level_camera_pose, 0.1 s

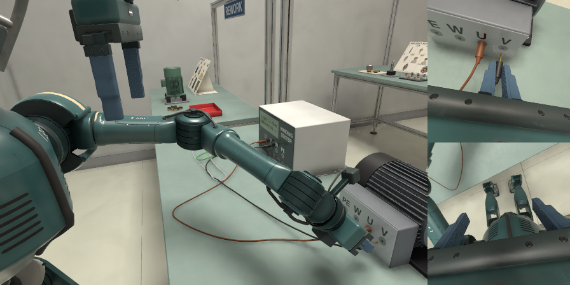R -126 77 370, 0 100 0, 3 0 -100, 110. L 275 410 429, 68 71 17, 24 0 -97, 12. Base. Camera 469, -2 38 93, 100 6 0
R469519342500600500503500400110 L569602357568571517524500403012 B500500500

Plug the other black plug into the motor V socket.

L570602358568571517524500403000
